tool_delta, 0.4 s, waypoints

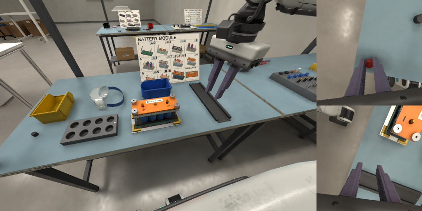R 201 237 304, 0 100 0, -44 0 90, 33. L -596 409 105, 0 100 1, 84 0 54, 17. Base. Camera 426, 0 71 70, 100 0 0

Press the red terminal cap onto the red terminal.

L499502490500500500492 B500500500
